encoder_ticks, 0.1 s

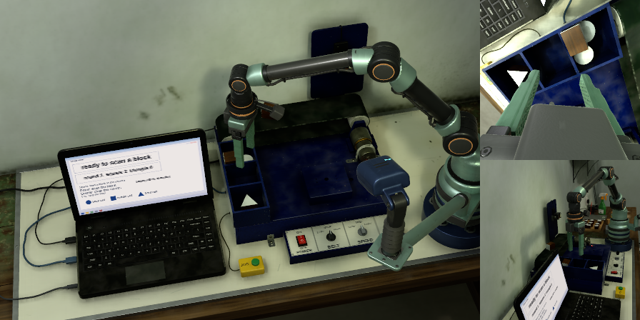R joints -27 38 70 72 13, 458 230 111, 0 0 -100, 23 -97 0, 55. Camera -322 1237 1482, 42 -53 -74, -82 -58 -5
1744,2480,2841,2871,2197,55

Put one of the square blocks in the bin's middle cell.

1752,2505,2796,2891,2298,55
